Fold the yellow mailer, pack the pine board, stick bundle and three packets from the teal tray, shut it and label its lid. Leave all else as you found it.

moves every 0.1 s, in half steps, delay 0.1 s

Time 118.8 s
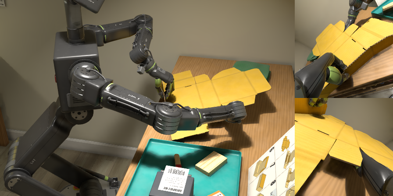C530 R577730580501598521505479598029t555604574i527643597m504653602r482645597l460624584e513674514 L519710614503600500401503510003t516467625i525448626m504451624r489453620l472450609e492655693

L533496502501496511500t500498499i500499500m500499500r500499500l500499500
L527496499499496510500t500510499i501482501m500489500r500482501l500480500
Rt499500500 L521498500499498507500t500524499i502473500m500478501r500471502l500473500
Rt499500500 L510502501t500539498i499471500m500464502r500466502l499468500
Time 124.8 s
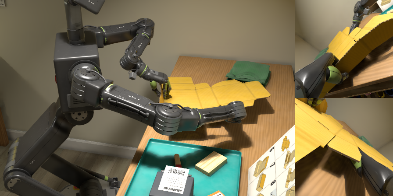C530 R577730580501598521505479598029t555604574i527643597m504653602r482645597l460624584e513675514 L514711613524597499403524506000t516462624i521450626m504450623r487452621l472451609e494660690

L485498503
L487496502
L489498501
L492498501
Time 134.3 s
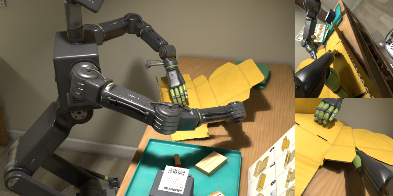C530 R577730580502598521505479598030t556603575i527644596m504653602r482645597l460624584e513674514 L532723627527596501496500600096t516536606i522370607m505370608r487370605l470376585e479660711

Rt502500499i500499500 L507516495m503503503
Rt501500499i500500499 L511516494510500501500
Rt500500499i500500499 L517518493511498499500
Rt501500498 L518518494510498498500i499503502
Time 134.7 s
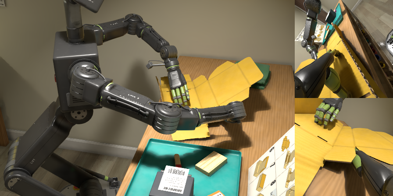C530 R577730580501598521505479598030t556603575i527644596m504653602r482645597l460624584e513674514 L534723625528596501496501600096t515536607i524370607m508370608r487370605l470376585e480660709

Rt501501498i500500501 L518518494510498498500i498503502m499502502
Rt500501498 L518518494511496499500i497504502
L517516496511496499500i497504503m498503503
Rt503500497 L514516499i497504503m497503503
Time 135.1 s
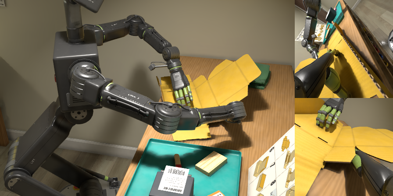C530 R577730580501598521505479598029t552604575i527644597m504653602r482645597l460624584e513674514 L537723624530595501496500600096t515536606i523369606m508369608r487370605l470376585e482661707

Rt503500497 L510514501508496499500m496504503
Rt503501497i500500499 L506514502i497505503m496505503
Rt503501498 Li498506504m496505503
Ri500500499 Li498506504m496505503
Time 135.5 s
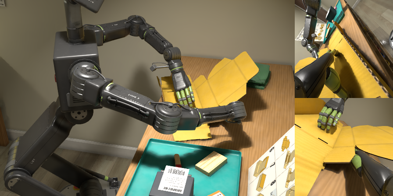C530 R577730580501598521505479598028t553605574i527643597m504653602r482645597l460624584e513674514 L539723623531595501496500600096t515536606i520369606m505369608r487370605l470376585e483661706

Rt505499498 Lt500499500m497505503
Li500506505
Rt505499498i500500501 Lt500498501i500507505m499505503
Rt506499498
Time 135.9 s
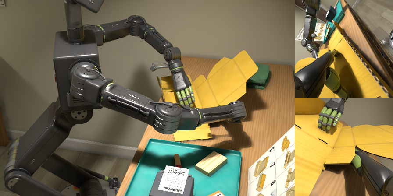C530 R578730580501598521505479598029t554605574i527644596m504653602r482645597l460624584e514674514 L539724623531595501496500600096t515536606i520369606m502370609r487370605l470376585e483661706

R496494502t505499498 Lm501505502
R499492504t505499498
R501488508497498500500 Li500508506
R499484510494498500500 Lm502504502
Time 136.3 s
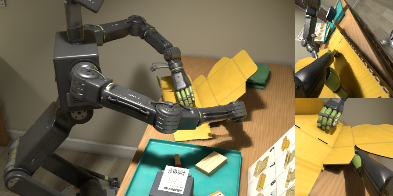C530 R578730581501598520505480598030t557603574i527643597m504653602r482645597l460624584e514674515 L539723623531595501496500600096t515536606i520370606m502371609r487370605l470376585e483661706

R495480512t503500498 Lt501499502m502503502
R488480505497500500500 Li500508505m502502501
R483480501 Lm502502501
R483482498 Li500509505m503502501
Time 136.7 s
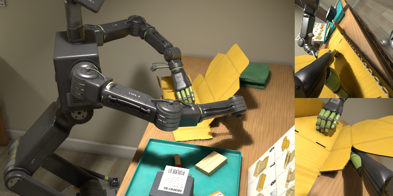C530 R577726582501599517505483598029t556604574i527643597m504653602r482645597l460624584e514671514 L539724623531595502495500600096t515536607i521369607m503372609r487370605l470376585e483661706

R483484498
R484488500t504499499 Lm502501501
R487492500
R492494501 Lt500499500i499509506m502500500
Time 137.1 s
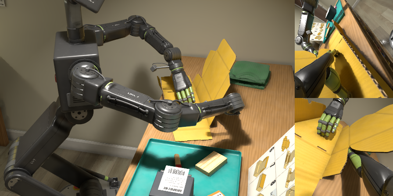C530 R575724582501599517506483598029t553604575i527643597m504653602r482645597l460624584e513670511 L539724623531595502495500600096t515536607i522370606m504372609r487370605l470376585e483661706

hold
Rt507499498 Lm502499500
Lt500501500m501499500
R493496499t507499497 Li499510507
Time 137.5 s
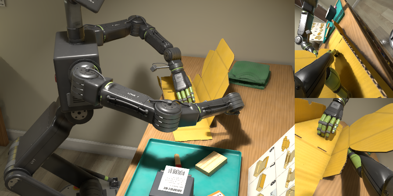C530 R575724582501599517506483598029t554604575i527643597m504653602r482645597l460624584e513670511 L539724623531595502495500600096t515536607i521369606m505371609r487370605l470376585e483661706

R490494499t507498497 Lm501499499
R487490500500500500500 Lt500500499
R483490498t508498497 Li500511506m500500499
R481492497t506499498 Lm499500500
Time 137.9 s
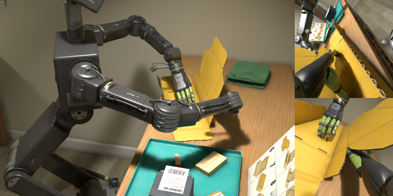C530 R573723582501599517506483598029t556604573i527643597m504653602r482645597l460624584e512669509 L539724623531595502495500600096t515536606i521369607m506370608r487370605l470376585e483661706

R481496497t505499499
R483498498t506498499 Lm499500500
Rt506498499 Li500511507
hold
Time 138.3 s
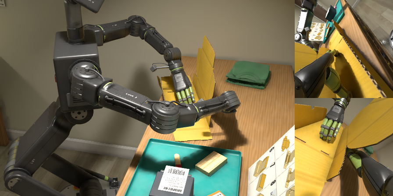C530 R571722581501599517507483598029t555604573i527643597m504653602r482645597l460624584e511669507 L539724623531595502495500600096t515536606i521370607m504370608r487370605l470376585e483661706

Rt508497500
hold
Rt508497500 L500510506508498499500i500512507
R491502498t506498500 L496510505508498497500
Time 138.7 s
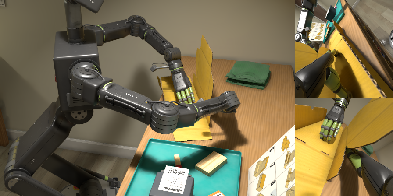C530 R571722581500599517507483598030t556604574i527643597m504653602r482645597l460624584e511669507 L539724623531595502495499600096t515536606i521370606m504370608r487370605l470376585e483661706

R489502498 L489510504507498495500e503486500
R489500498t505498499e497494492 L483510504508498494500e498486499
R486500498 L478508504509498492500i503512507
R487498500 L476508503508498491500
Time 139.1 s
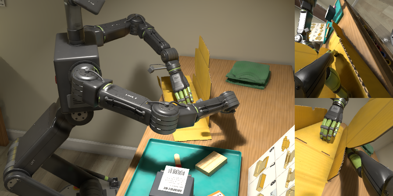C530 R569722581500598517507483598030t557604574i527643597m504653602r482645597l460624584e511668506 L536724623537593503494499600096t515536606i517372607m504370608r487370605l470376585e482659708

R486504501t505498500 L476512503508498491500i505510507
R484504500t507497500 L476512503508498491500
R482504500 L476512503508500491500i506508506
R483504498t506497500 L480512501508500494500i507508506
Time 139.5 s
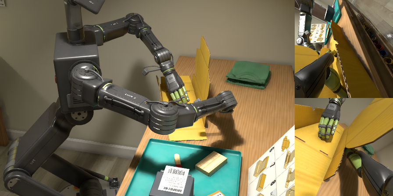C530 R567722581500598518506483598030t558603574i527643597m504653602r482645597l460624584e510668504 L533724623544590503493500600096t515536606i516373608m504370608r487370605l470376585e479660710

R483504498t504498500 L485510503508500497500
R483506498t502499500 Li508507505
R484506497t499500501 Li509507504
R486506498t498501501 Li509506504
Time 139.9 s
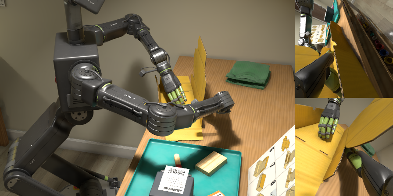C530 R565722581500598518506482598030t557603574i527643597m504653602r482645597l460624584e508668502 L531723622546589503493500600096t515536606i517373608m504370608r487370605l470376585e478660711

R489506498t498501501 Li510506504
R490504499t498501500 Li511506504
R490502499t500499500
R493502499t502499500 Li511505504
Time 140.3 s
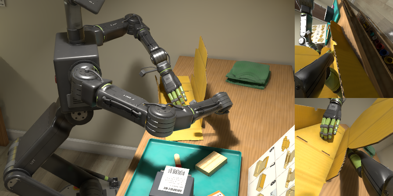C530 R563723581500598518506482598028t549606574i527643597m504653602r482645597l460624584e508668501 L531723623546589503492500600096t515536606i519372608m504370608r487370605l470376585e478660711

Rt502499500 Li511505504
Rt502500500 Li511505504
Rt501500500 Li510506504
R494500500
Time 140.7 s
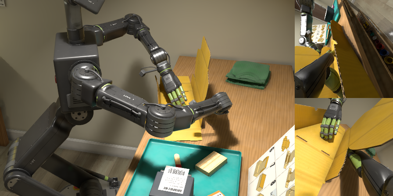C530 R563723581500598517506483598027t548606575i527643597m504653602r482645597l460624584e508668501 L531723623545589503492500600096t515536606i521371608m504370608r487370605l470376585e478660711

R491498498498502499500
R488494495t504499500
R485492493501502498500
R484494494501504498500t504499499
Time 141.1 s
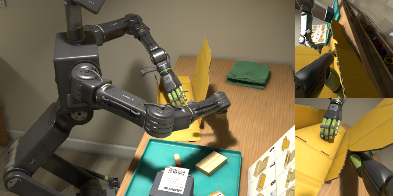C530 R561722580501598518509482598027t547606575i527643597m504653602r482645597l460624584e506667499 L531723622545589503493501600096t515536606i524369606m504370608r487370605l470376585e478660711

R479498497t505499499 Li506508505
R476502498 Li505508505
R477504499 Li505509505
R479506497t506499500 Li504509505
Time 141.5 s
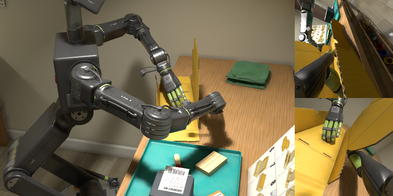C530 R558722580501598518510482598027t547606574i527643597m504653602r482645597l460624584e504667496 L531723622545589503493501600096t515536606i524369606m504370608r487370605l470376585e478660711

R481506497 Li503509506
R484506500
Rt507497500 Li503510507
Rt507497500 Li503510507
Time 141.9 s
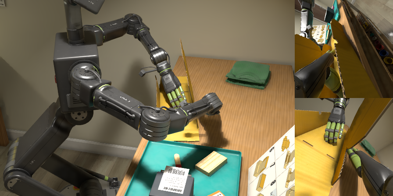C530 R555723580501598518510482598026t548607573i527643597m504653602r482645597l460624584e503667495 L531723622545589503493500600096t515536606i523369606m504370608r487370605l470376585e478660711

Rt508496501 Li502510507
Rt511495501 Li502510507
R494502498t510496501
R491502492t509497501 Li502511507
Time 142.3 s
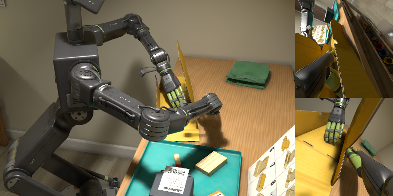C530 R555723580501598518510482598028t550605574i527643597m504653602r482645597l460624584e503667495 L531724622545589503494500600096t515536606i522369606m504370608r487370605l470376585e478660711

R488502490t510496501
R482504493t507497501
R480506496t505498501
R481508497t506498500 Li502512507
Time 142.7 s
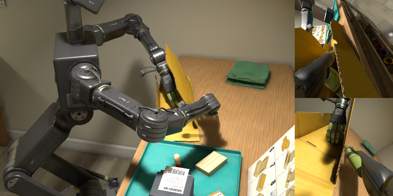C530 R553723578501598518510482598029t551604575i527643597m504653602r482645597l460624584e501667493 L531723622545589503494500600096t515536606i522369607m504370608r487370605l470376585e478660711

R486510498t505499500e497496497
Rt504499500
Rt503499501 Li502512507
hold
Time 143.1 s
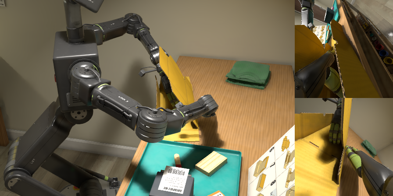C530 R551724578501598518510482598027t549606574i527643597m504653602r482645597l460624584e501666492 L531723622545589502494500600096t515536606i521370607m504370608r487370605l470376585e478660711

hold
Rt504498501 Li502511507
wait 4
Rt504499501
Rt503499501
hold
Rt504498501 Li502512508
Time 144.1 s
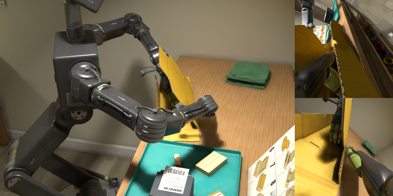C530 R551724578501598519510481598027t548606574i527643597m504653602r482645597l460624584e501667492 L530723622545589502494500600096t515536606i521370607m504370608r487370605l470376585e478660711

hold
Rt505498501
hold
Rt505498501
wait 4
Rt505497501
hold
Li502513507
Rt506498502
R501500498
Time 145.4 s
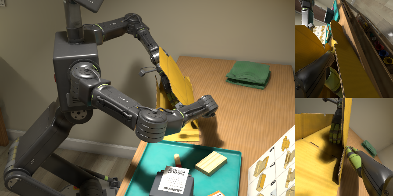C530 R551724578501598518510482598028t549605574i527643597m504653602r482645597l460624584e501667493 L530723622545589502494500600096t515536606i521370607m504370608r487370605l470376585e478660711

R507498498497500500500t505498501
R513494498498502499500t502499501
R517494499498502499500
R521494500498502499500t500500501
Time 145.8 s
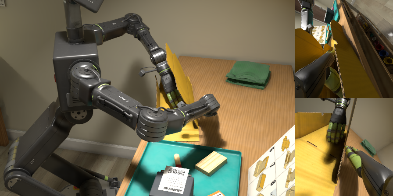C530 R555723578501598518511482598028t549605575i527643597m504653602r482645597l460624584e502666494 L530723622545589502494500600096t515536606i521371607m504370608r487370605l470376585e479660711

R527496499t501500500
R531498501
R533500502t503499499
R531504501
